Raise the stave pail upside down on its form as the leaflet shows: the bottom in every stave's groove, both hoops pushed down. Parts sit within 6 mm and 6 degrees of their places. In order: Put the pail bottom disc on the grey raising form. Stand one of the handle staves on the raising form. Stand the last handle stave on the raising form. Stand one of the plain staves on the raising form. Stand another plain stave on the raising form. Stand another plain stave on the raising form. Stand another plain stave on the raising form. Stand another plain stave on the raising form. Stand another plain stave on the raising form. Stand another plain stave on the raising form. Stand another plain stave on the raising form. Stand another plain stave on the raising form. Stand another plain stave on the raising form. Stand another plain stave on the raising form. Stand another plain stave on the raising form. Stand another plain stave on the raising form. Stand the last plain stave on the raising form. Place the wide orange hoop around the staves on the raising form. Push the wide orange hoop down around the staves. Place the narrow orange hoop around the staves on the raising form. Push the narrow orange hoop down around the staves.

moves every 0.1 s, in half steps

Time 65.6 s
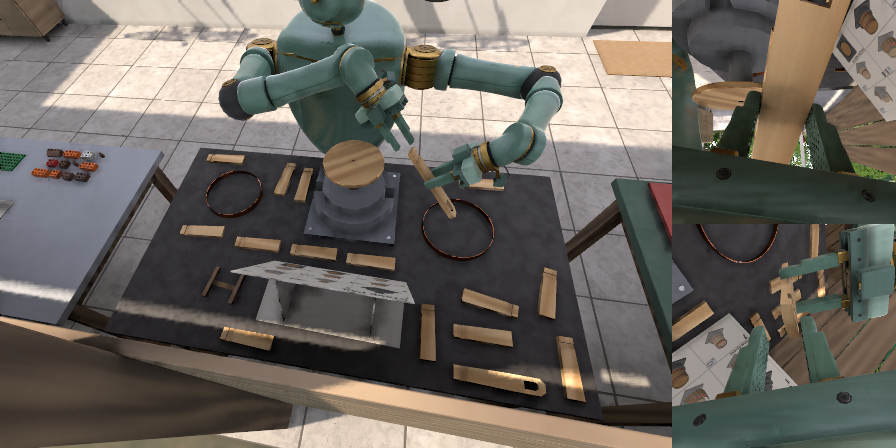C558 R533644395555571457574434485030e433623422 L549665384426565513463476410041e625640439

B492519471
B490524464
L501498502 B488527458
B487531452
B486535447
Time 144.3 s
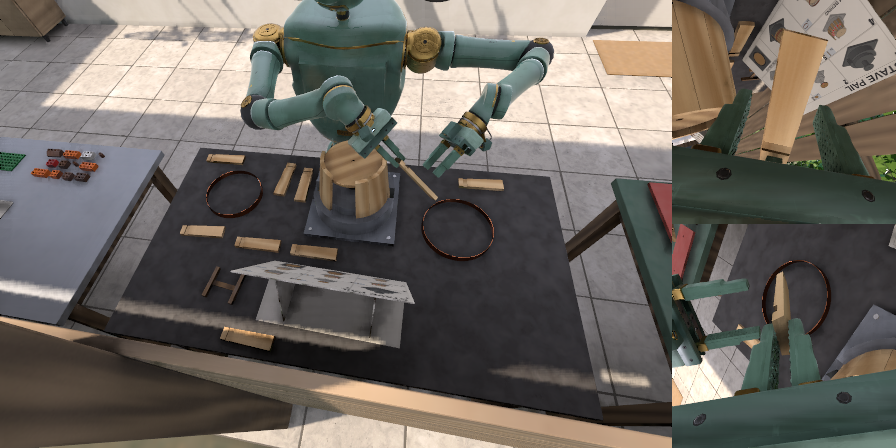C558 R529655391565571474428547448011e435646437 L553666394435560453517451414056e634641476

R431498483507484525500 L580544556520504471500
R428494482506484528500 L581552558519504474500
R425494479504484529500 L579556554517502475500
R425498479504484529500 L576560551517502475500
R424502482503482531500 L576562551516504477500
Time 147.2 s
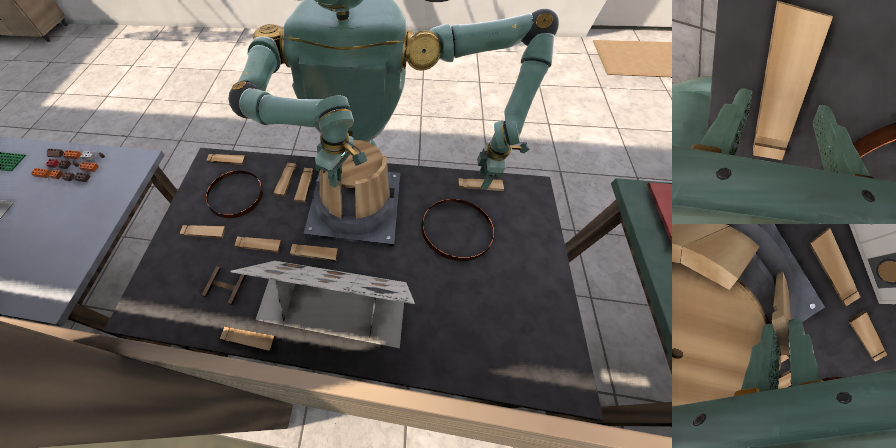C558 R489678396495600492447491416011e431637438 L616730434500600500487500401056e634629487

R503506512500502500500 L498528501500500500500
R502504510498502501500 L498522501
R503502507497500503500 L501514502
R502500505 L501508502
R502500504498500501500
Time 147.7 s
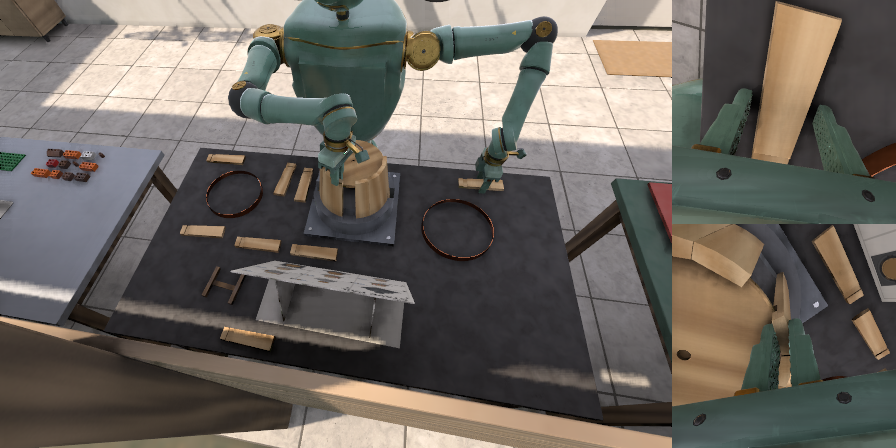C558 R490679398493599491447488416011e431637438 L616735434500600500487500401056e634632484

R499500503 L500500500
hold
hold
hold
R500500500500500500515 L500498500500500500473
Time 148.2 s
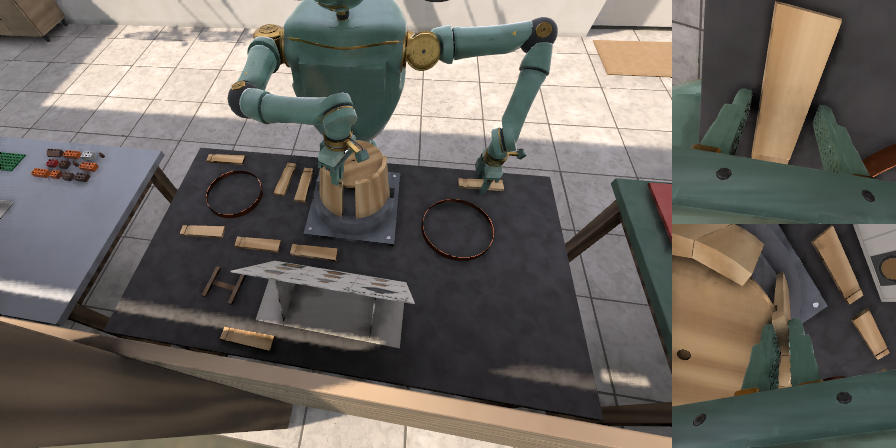C558 R490679398493599490447488416011e430637438 L616735434500600500487500401054e634632484

R500500500500500500512
hold
hold
R499490503 L499490503
R500476504 L499476503
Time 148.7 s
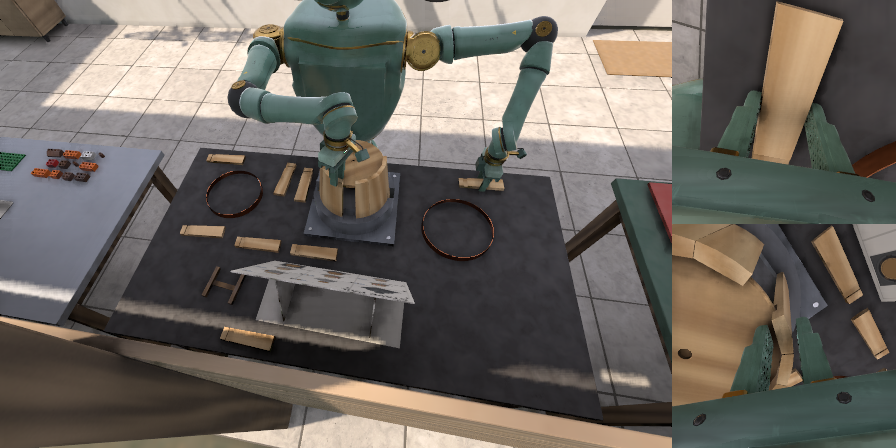C558 R490678398493599490447488416023e431636438 L616734434500600500487500401040e634632485

R502468505502502499507 L495456498496498506500e498480521
R507468506502504495500e505486502 L482436490494496516500e497472532
R514464507504508489500e504488500 L467424480490494526500e497472537
R524454504505514482500 L448420469488494536500
R535444504506518480500 L437422458485494540500
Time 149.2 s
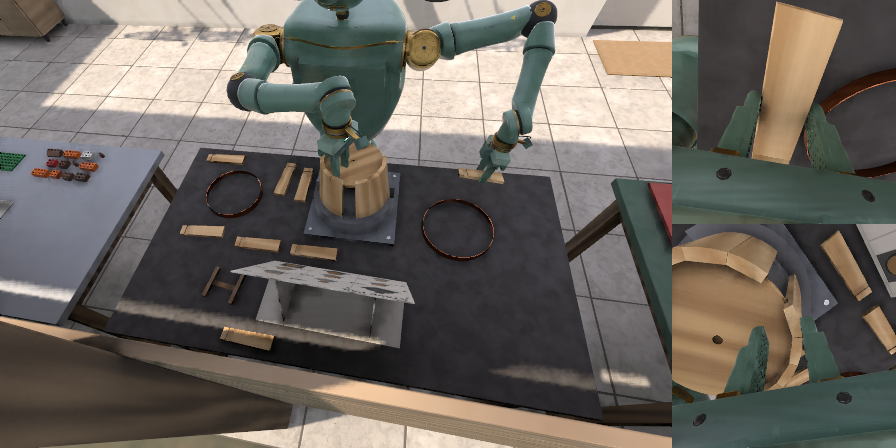C558 R494667399503600494439497421030e432631439 L607716428480598492493490401040e634625493

R544444504505518478500 L428426452484492538500
R547448501503516479500 L421434448485492535500
R549452496502516479500 L418440445487494534500
R553456491503516477500 L418444445486494533500
R556458488503518477500 L417448443485494531500
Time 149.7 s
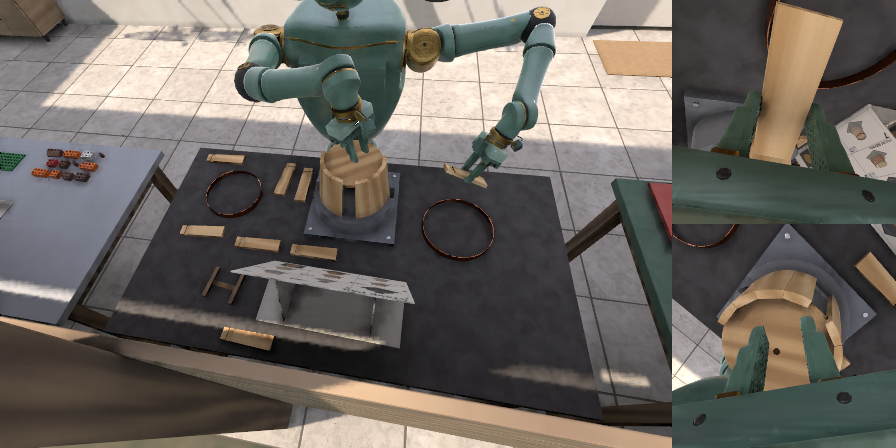C558 R507654398522597496428513432030e439625440 L586699414452585477504477403040e635629492

R558464482500518476500 L417452443485494531500
R560474477499520474500 L414452442485492531500
R557484472498520472500 L414454442485492529500
R552496470498520472500 L414454442483494530500
R544506471497518475500 L414456442483494530500
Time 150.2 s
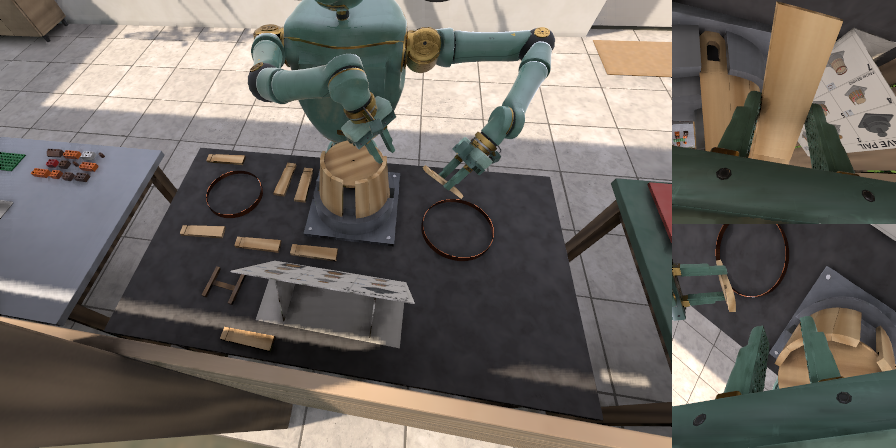C558 R521649392541591491422529445030e447626440 L566688400435568465516467407040e635638482

R538514476496516477500 L414454440483492530500
R527518483496514482500 L415450444483492530500
R519518489496510486500 L419448447483492530500
R515516493496508491500 L434456455485494524500
R509512496497506493500 L453468469491496515500
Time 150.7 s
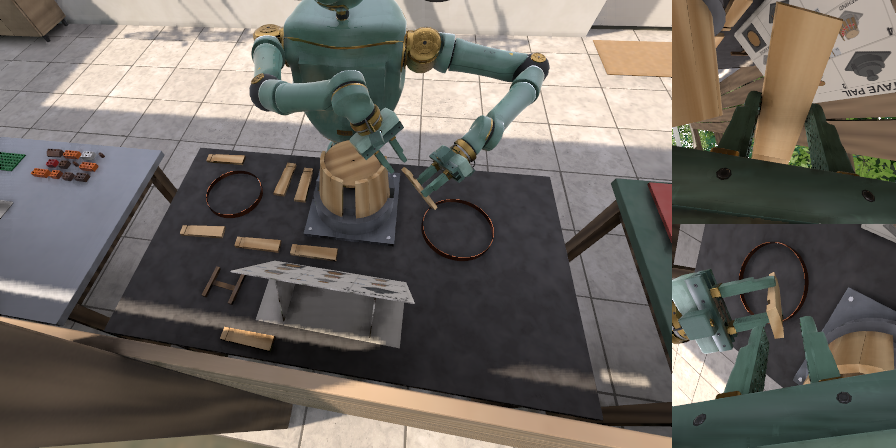C558 R529654387552583483421540453030e446632438 L544675384423542452532460414040e631648468

R504506498 L475480483496498506500
L489490494
R501500502
hold
hold
hold
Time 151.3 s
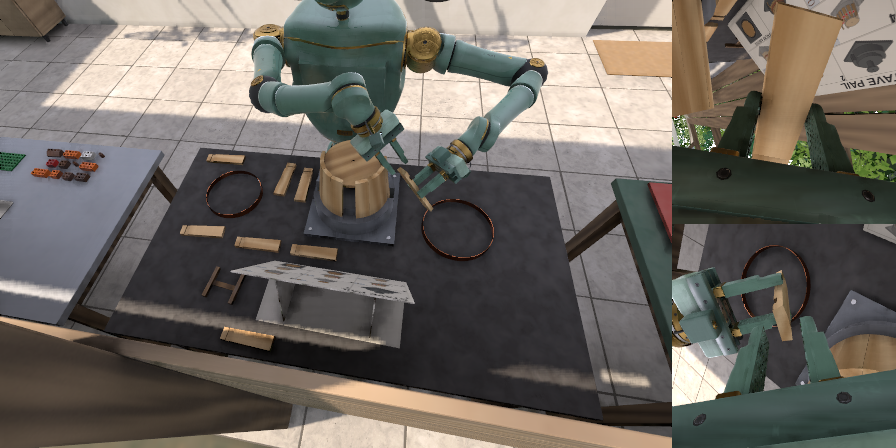C558 R529654387553583482421540453030e446634438 L541673383423541451533460415040e630650465

hold
R498498501
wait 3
R505508502500498500500
R512516501499496498500
R513520501499496498500
R513518501 L500498500
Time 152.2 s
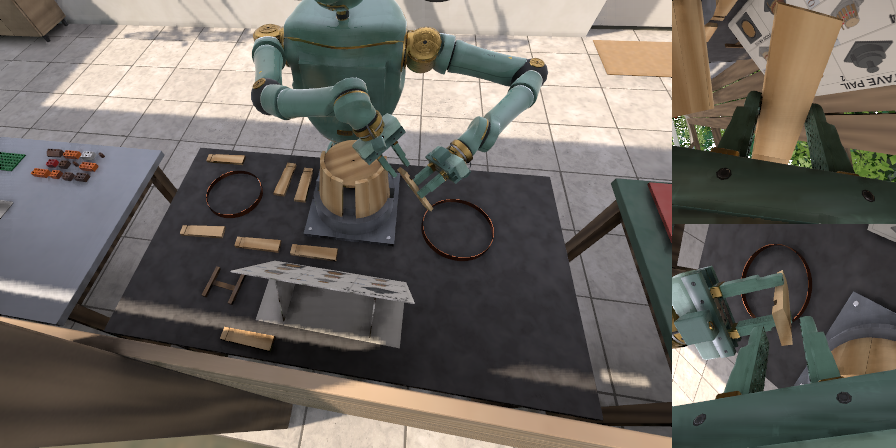C558 R531657387554582483423541452030e447636438 L541674383423541451533460415040e630650465

R511514500
R506508499
hold
hold
R498498501500498500470
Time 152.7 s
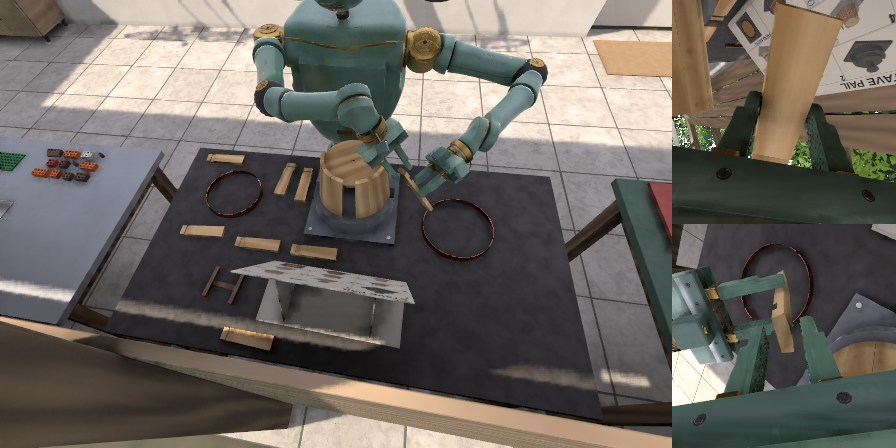C558 R532660386554582483423541451030e448637438 L541673383423541451533460415040e630650465

hold
hold
hold
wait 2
L499500503500500500516
hold
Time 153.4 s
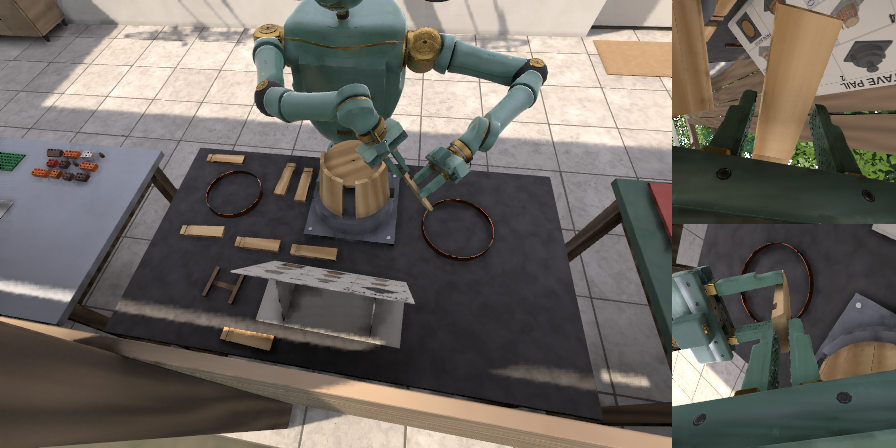C558 R532659386554582484423541451011e448637438 L541674383423540451533460415056e630650465

hold
R501498502 L500498500
L507494506
L519488513
R491502500497498503500 L525486517
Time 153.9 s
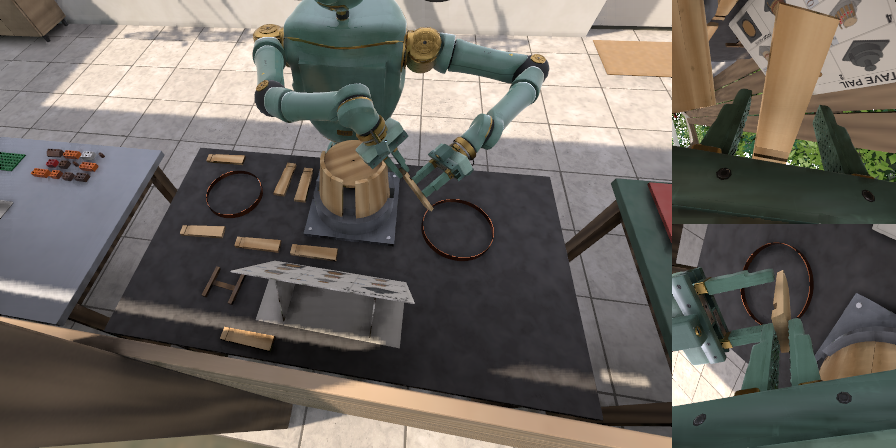C558 R532659386554582484423541451011e448637438 L544672385423541451533460415056e631649467

R475508498492492512500 L522488514498500501500
R458510495490482522500 L526488508498502505500
R450506492490472531500 L539486504497502508500
R445504490490464535500 L556486497498502510500
R442504489490462535500 L567488487498502510500
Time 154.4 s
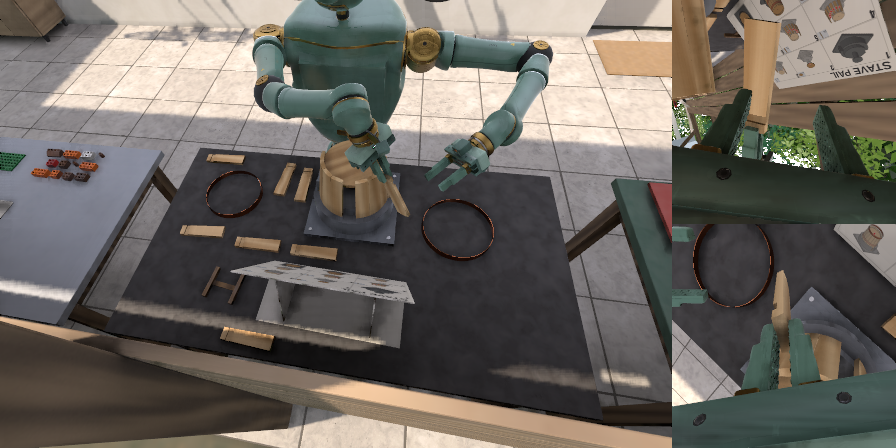C558 R520662384536592486431517430011e449634439 L555669385420535451534460415056e633643475

R437510491490460535500 L567492478498502510500
R435520497492460535500 L557494476498502510500
R434528504493458534500 L551494477497502508500
R435534512497458532500 L542496481499500507500
R440540518499458531500 L535496486498500505500
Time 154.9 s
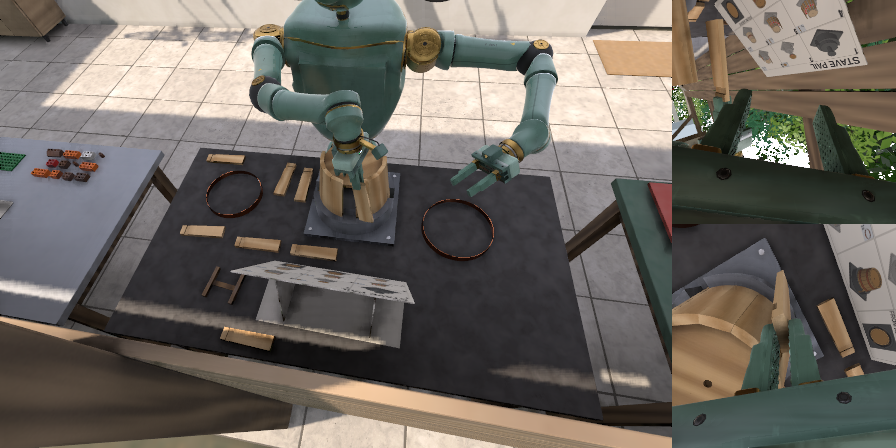C558 R503669385512599489461495408011e446634438 L570668379417528452536462415056e634643475

R452544526499460531500 L529496491498500505500
R469540527500468524500 L522496495
R485530524500482515500 L514498496
R494518516501492506500 L505498498
R497506508
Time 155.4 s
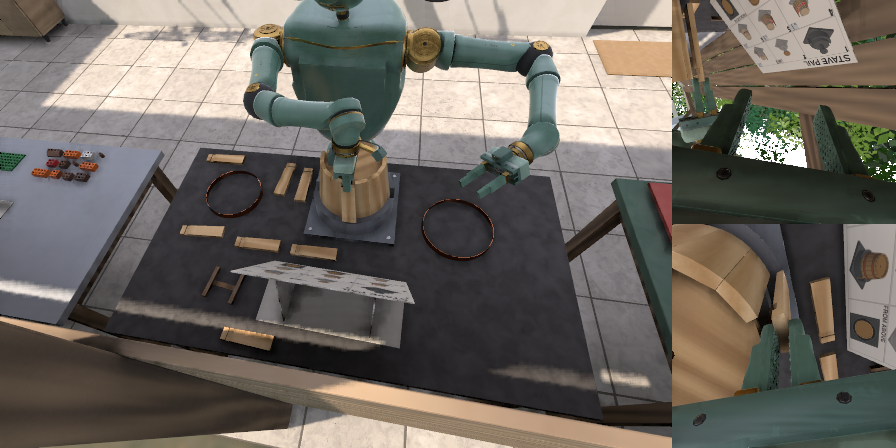C558 R497677390499599490482490402011e441638437 L574667378417526452537462415056e634644475

L501498502
hold
hold
hold
R501502506503500501500
R501504513503498503500
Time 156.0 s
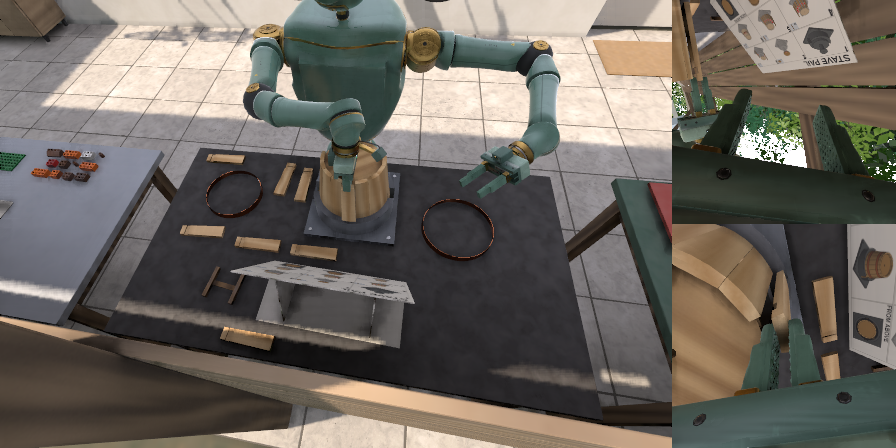C558 R497677391498600491482491402011e440638437 L574667378417526452537462415056e634644475

R502504514503498503500
R502506514
R502504514500500500500
R501502513497500499500
R500502511496500500500
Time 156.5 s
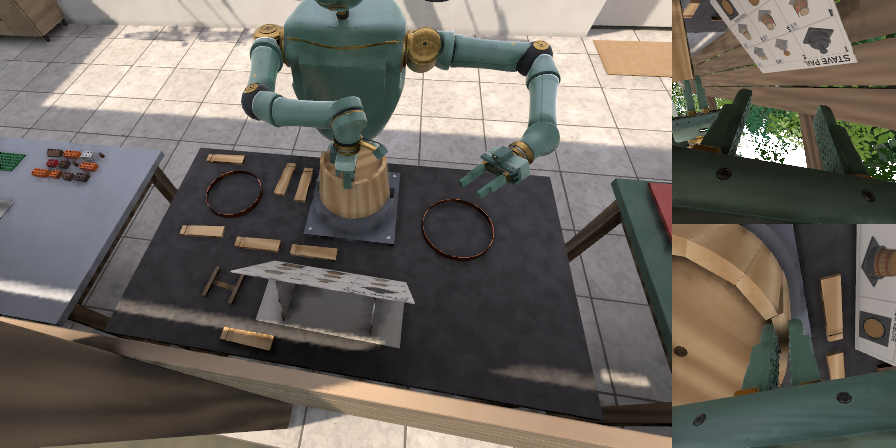C558 R497678394498600490482490402011e439639437 L574667378417526452537462415056e634643475

hold
R500500504498500501500
R500500504
hold
hold
hold
